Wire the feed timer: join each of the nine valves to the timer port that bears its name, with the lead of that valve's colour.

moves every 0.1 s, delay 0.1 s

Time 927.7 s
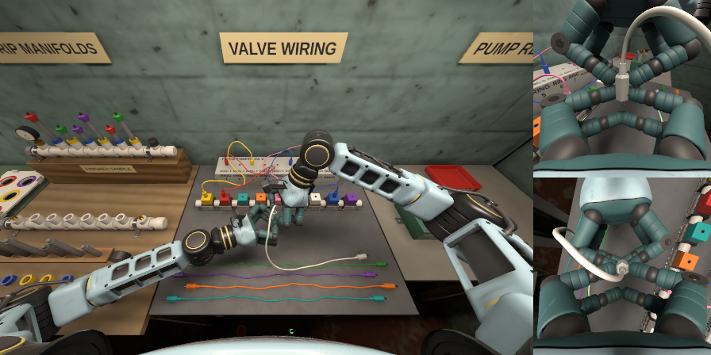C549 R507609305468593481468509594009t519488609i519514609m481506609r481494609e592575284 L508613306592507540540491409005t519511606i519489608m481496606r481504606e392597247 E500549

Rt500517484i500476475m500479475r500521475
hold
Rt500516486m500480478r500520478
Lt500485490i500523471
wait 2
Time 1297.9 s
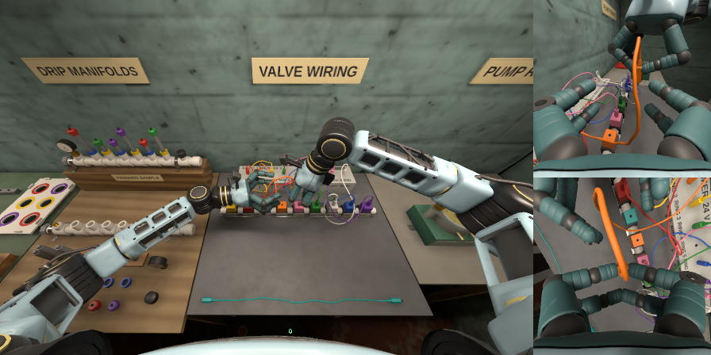C549 R522607323478597509531499595006t519490607i519512607m481504606r481496606e600565282 L503607329598502520520499402064t519540623i519460623m481460623r481540623e399597260 E500549

L477493496
L486495498
hold
L498499499
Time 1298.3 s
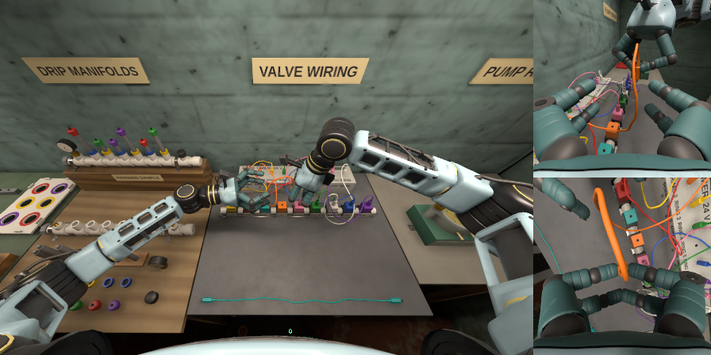C549 R522607323478597509531499595006t519490607i519512607m481504606r481496606e600565282 L497605328598502520520499402064t519540623i519460623m481460623r481540623e396596257 E500549

hold
hold
R499499503500503500500 L497500498500500503500t500487489i500513488m500513488r500487488
R498498508500506500500 L493501497499500507500t500492497i500507499m500507499r500493499
R497497516500511500500 L488502496498500512500t500486497i500522494m500522494r500478494
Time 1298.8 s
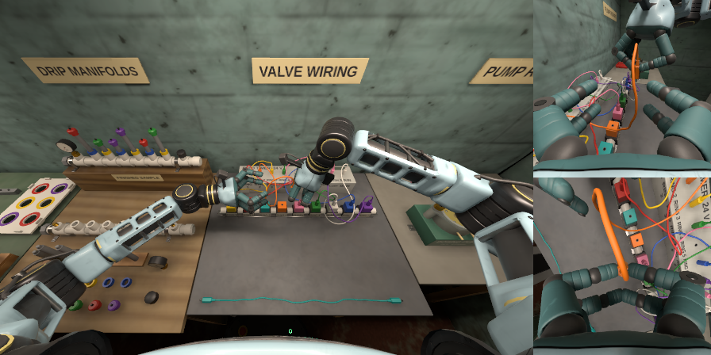C549 R521607324478597509534499594006t519490607i519512607m481504606r481496606e599565283 L496606328598505520520499402048t519531617i519468618m481468618r481532618e395594257 E500549

R496496523501516500500 L483504495497499517500t500496494i500504494m500504494r500496494
R495495530501520500500 L479504494496499521500t500498494i500501494m500501494r500499494
R494494533501522501500 L477504494495499523500t500501495i500496495m500496495r500504495e475455508
R494494534501524501500e481494514 L476505493494499524500t500500499i500500499m500500499r500500499e479455508
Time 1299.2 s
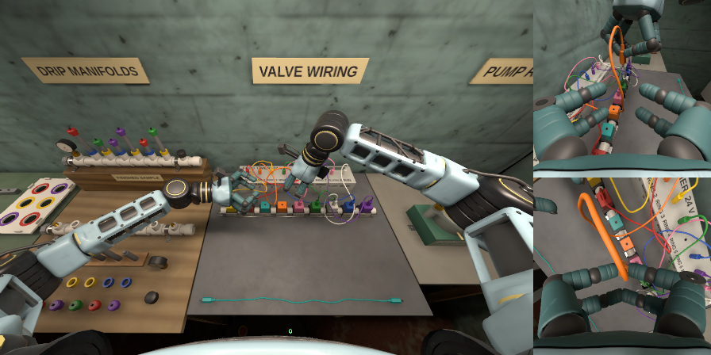C549 R520606333480597513551499586006t519490607i519512607m481504606r481496606e595565286 L490608327594526520521499402039t519528613i519473614m481473614r481527614e387583259 E500549

R494496533501524501500 L475505493494499525500t500489494i500517491m500517491r500483491
R495502525501524501500 L475505493495498525500t500499499i500501498m500501498r500499498
R495511515502524501500 L475505494495498525500t500494497i500509495m500508495r500491495
R497524498502523501500 L476505494495498525500t500505502i500492502m500492502r500508502
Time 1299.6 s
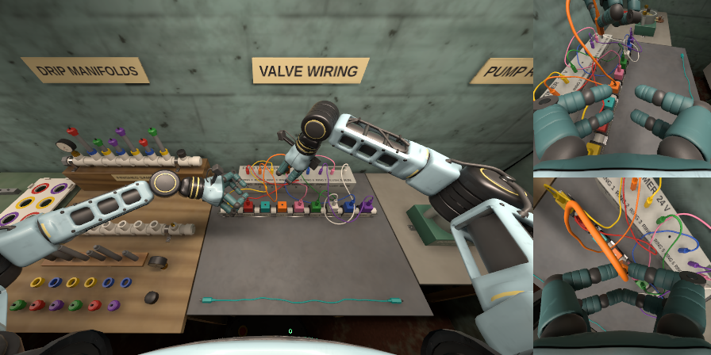C549 R518606342484597518572499569006t519490607i519512607m481504606r481496606e590564289 L482610325584551520523500403027t519523610i519479610m481479610r481521610e382571260 E500549

R498536484501523500500 L476505494494498525500t500504501
R499546473501522500500 L477505494494498524500i500493502m500493502r500507502
R499551468501521501500 L479505495495499523500
R499551470501518501500e505523489 L483504495496499519500
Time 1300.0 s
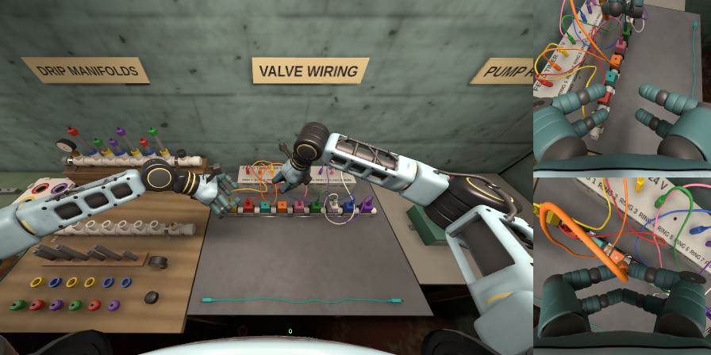C549 R518619337489597523587498549006t519490607i519512607m481504606r481496606e591570287 L474612323567572517525500403036t519527611i519474611m481474611r481526611e381565262 E500549

R498549475500514501500e501521491 L488503496497499515500
R498544485500510500500t500515487i500477475e498517494 L493501497
R498538492
R499528498500503500500 L499500499
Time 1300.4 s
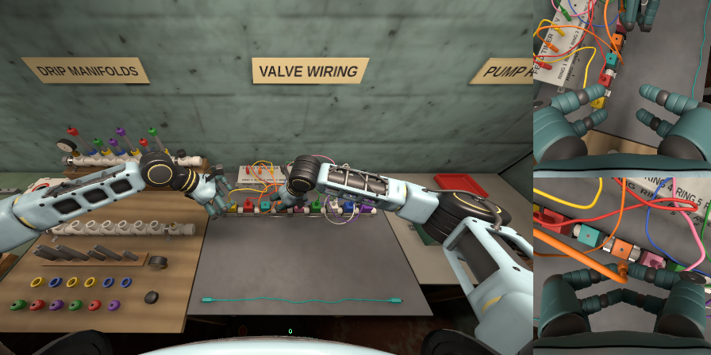C549 R517634331492597525593499537006t519490607i519512607m481504606r481496606e591576285 L470613322557581516526501403037t519527611i519474611m481473611r481526611e382564263 E500549

R499520500
R500511500
hold
hold
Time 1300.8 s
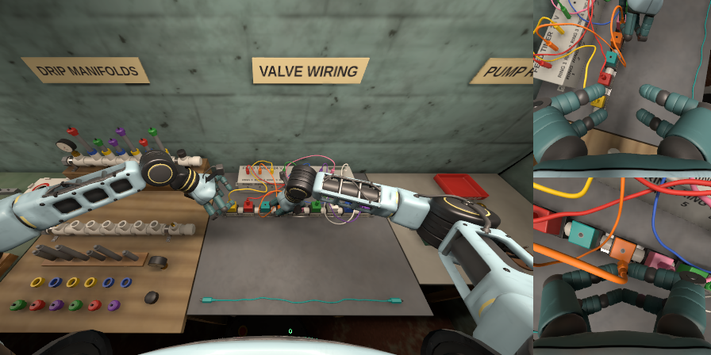C549 R517639331492597525593499536006t519490607i519512607m481504606r481496606e590579284 L470614322557581516526501403037t519527611i519474611m481473611r481526611e382564263 E500549

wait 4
R501500500
L501500499
hold
hold
hold
R500500501500499500500
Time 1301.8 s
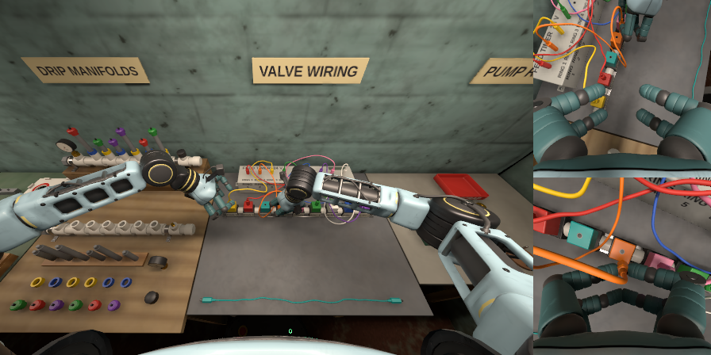C549 R517640331492597525593499536006t519490607i519512607m481504606r481496606e590579284 L470614322557581516526501403037t519527611i519474611m481473611r481526611e382564263 E500549

R499501504501498500500
R498503507501496500500
R498504509501495500500
R498506508
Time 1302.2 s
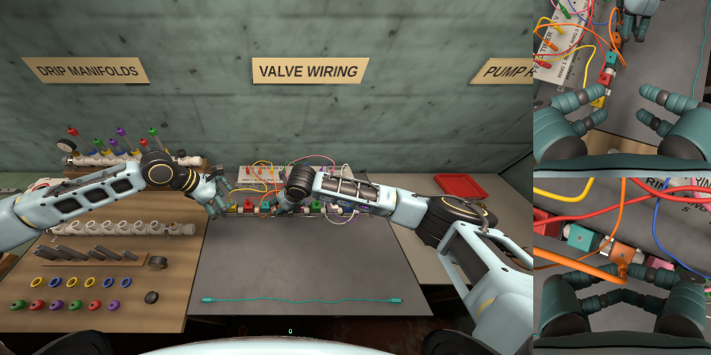C549 R516640333491596525592499539006t519490607i519512607m481504606r481496606e589579285 L470614322557581516526501403037t519527611i519474611m481473611r481526611e382564263 E500549

R498507506
R499509502500499500500
R500510500
R501509499
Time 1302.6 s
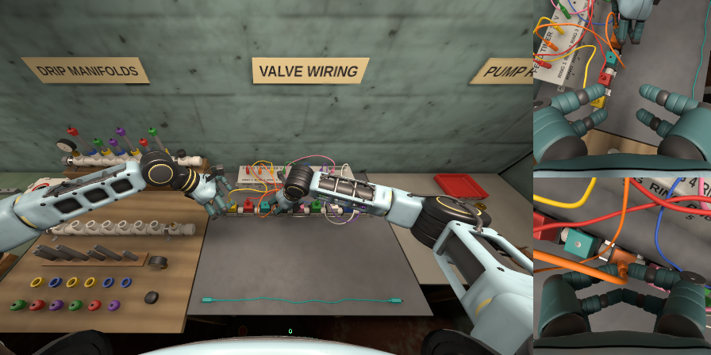C549 R516643335491596525591498541006t519490607i519512607m481504606r481496606e587580285 L471614322557581516526501403037t519527611i519474611m481473611r481526611e382564263 E500549

R501508499
hold
hold
hold
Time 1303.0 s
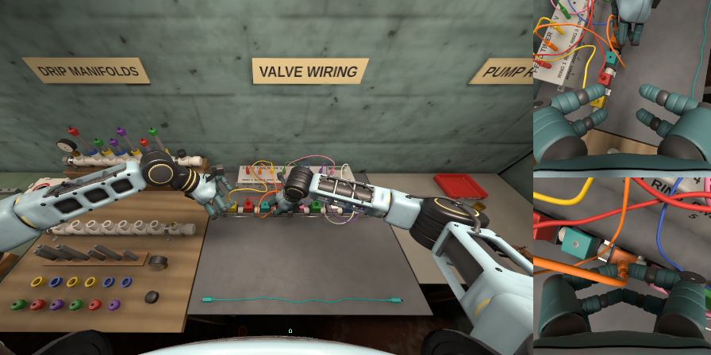C549 R516644336490596525591498541005t519490606i519512607m481504606r481496606e587580285 L470614323557581516526501403037t519527611i519474611m481473611r481526611e382564264 E500549

R501507499
R501510499
R501513499 L501499499
R501516499
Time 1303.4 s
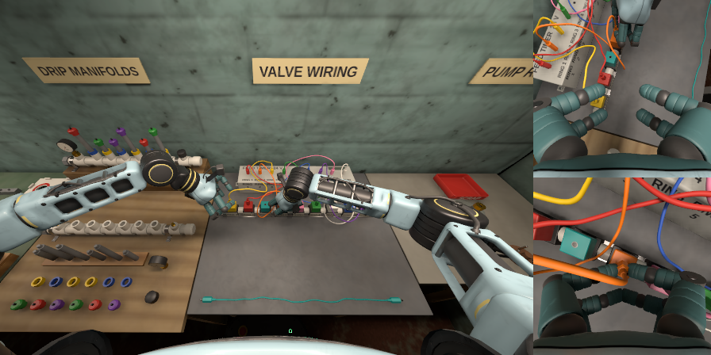C549 R516646336490596526591498541005t519490606i519512607m481504606r481496606e587581285 L471614323557581516526501403037t519527611i519474611m481473611r481526611e382564264 E500549

R501513499
R501513499499500499500t500515487i500478478
hold
R502511499
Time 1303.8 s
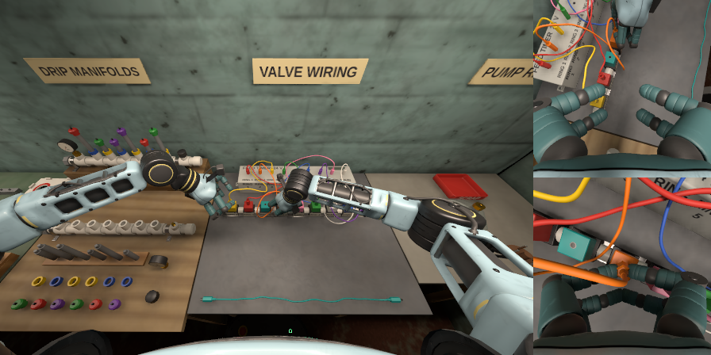C549 R515646337490596527591498541005t519491605i519512605m481504606r481496606e587582285 L471614323557581516526501403037t519527611i519474611m481473611r481526611e382564265 E500549

R502507498
R502503498
R502499498
R502497498
R502497499
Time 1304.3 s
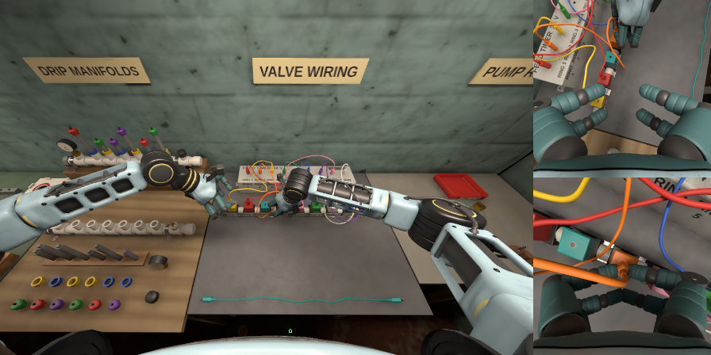C549 R516646336491596526591498541005t519490605i519512606m481504606r481496606e587581285 L471614322557581515526500403037t519527611i519474611m481473611r481526611e382564264 E500549

R502497499
hold
R501498499
hold
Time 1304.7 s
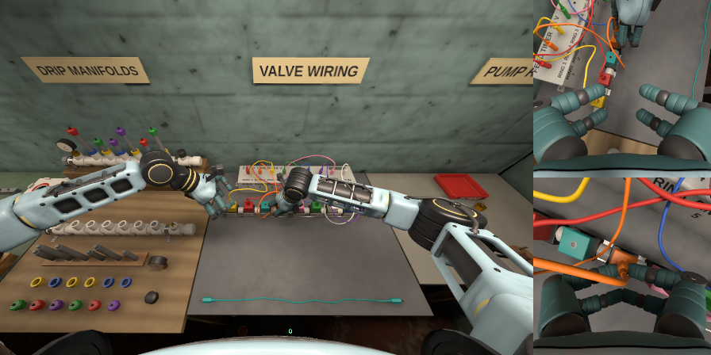C549 R516645335491596525591498541006t519490606i519512607m481504606r481496606e587581284 L471613322557581516526501403037t519527611i519474611m481473611r481526611e382564263 E500549

Ri500477476
Rt500509494i500486490m500488490r500512490
Rt500500499i500500499m500501500r500501500
Rt500498500i500502500m500502500r500498500
Rt500496499i500504499m500504499r500496499
Rt500493500i500507500m500510500r500489500
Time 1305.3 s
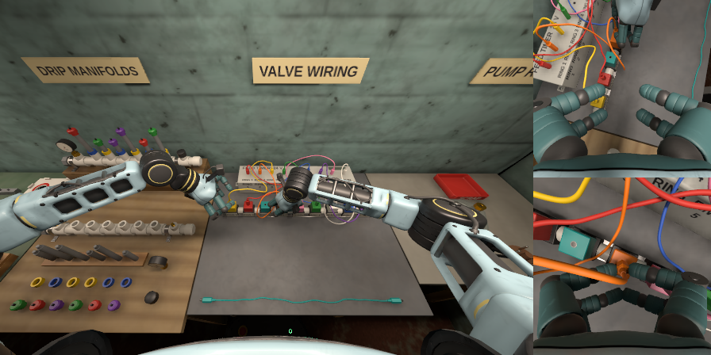C549 R516645335491596525591498541011t519487607i519515608m481507607r481493607e587581284 L471614322557581516526501403037t519527611i519474611m481473611r481526611e382564263 E500549

Rt500492501i500508501m500510501r500489501
Rt500495502i500504501m500509502
Rt500499502i500500501r500495501
Rr500497501
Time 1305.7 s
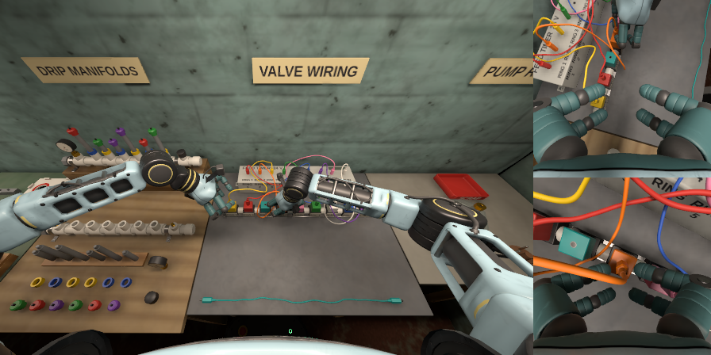C549 R516645335491596525591498541023t519481609i519520608m481518608r481482608e587581284 L471614322557581516526501403037t519527611i519474611m481473611r481526611e382564263 E500549

Rm500502501
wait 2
R501498499
R501496498e501495502
R501491497
R502485494
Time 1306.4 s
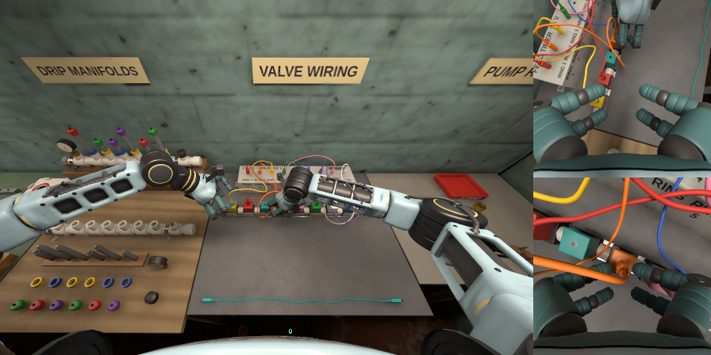C549 R516644335491596525591498541022t519481609i519519608m481519609r481481609e587580285 L471614322557581516526501403037t519527611i519474611m481473611r481526611e382564263 E500549

R504477489
R507469484
R508460479
R509452477
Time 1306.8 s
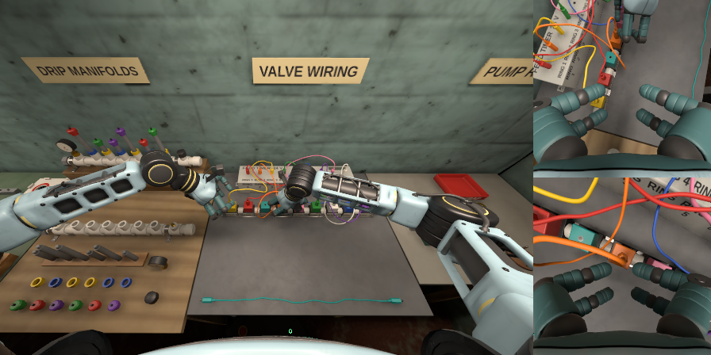C549 R517637332491596525591498541022t519481609i519519608m481519609r481481609e591577284 L471614322557581515526500403037t519527611i519474611m481473611r481526611e382564263 E500549

R508445477e516479499
R508441478e515476500
R508444481500498500500
R509451485501495501500
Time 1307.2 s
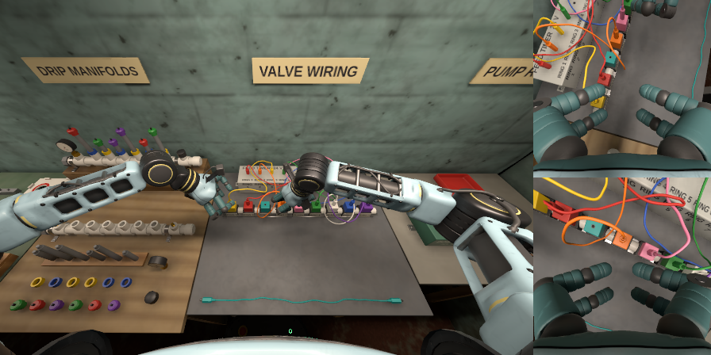C549 R519620325490596526591498541022t519481609i519519608m481519609r481481609e597570283 L471614322557581516526500403037t519527611i519474611m481473611r481526611e382564263 E500549

R510465490502490503500
R511480496504485504500
R511494500505481505500
R511502503506478506500
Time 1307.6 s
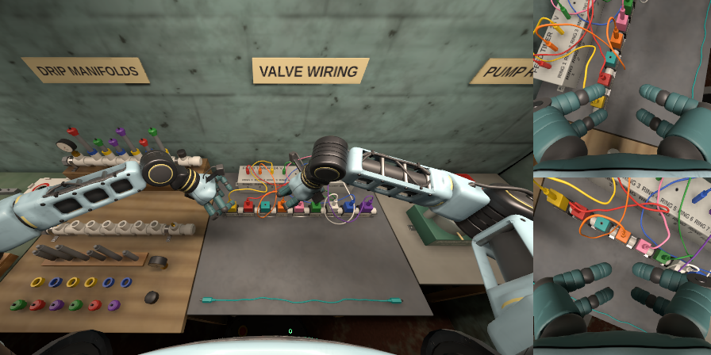C549 R522609322484595527586499551022t519481609i519519608m481519609r481481609e603567280 L471614322557581516526500403037t519527611i519474611m481473611r481526611e382564263 E500549

R511506505506477507500
R512507506507476508500
R512508506507477508500
R512508506507478507500
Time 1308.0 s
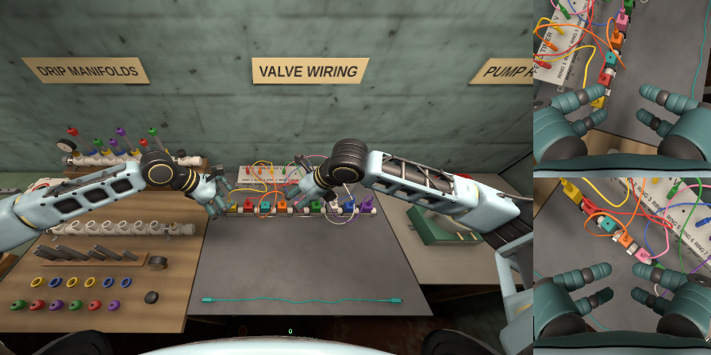C549 R525611324470591527570501572022t519481609i519519608m481519609r481481609e610567272 L471614322557581516526500403037t519527611i519474611m481473611r481526611e382564263 E500549

R510507505507481506500
R508505504505484505500
R505503502504489504500
hold
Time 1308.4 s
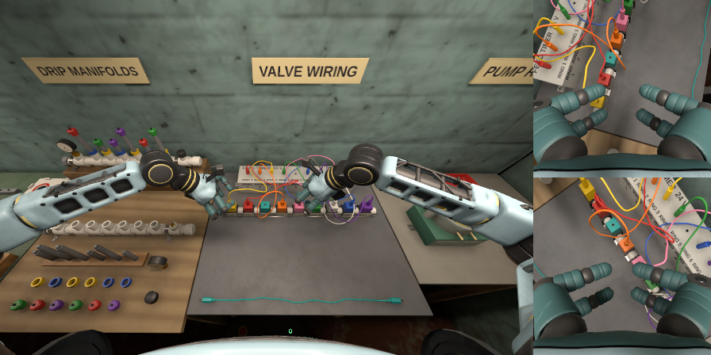C549 R528613326458587526553500585022t519481609i519519608m481519609r481481609e613567267 L470614322557581516526501403037t519527611i519474611m481473611r481526611e382564263 E500549

hold
hold
hold
hold
hold
